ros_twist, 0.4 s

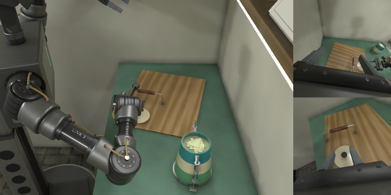R 485 -64 108, 43 66 -62, 84 -55 0, 46. L 509 292 436, 76 -40 -51, -46 -89 1, 110. Base. Camera 280 -1035 947, 19 75 -63, 97 -26 -1

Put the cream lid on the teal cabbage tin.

right_twist: {linear: {x: 0.020, y: 0.040, z: -0.053}, angular: {x: 0.00, y: 0.00, z: 0.00}}
right_gripper: {position: 0.045}
left_twist: {linear: {x: 0.000, y: 0.000, z: 0.000}, angular: {x: 0.00, y: 0.00, z: 0.00}}
left_gripper: {position: 0.110}
cmd_vel: {linear: {x: 0.000, y: 0.000}, angular: {z: 0.000}}
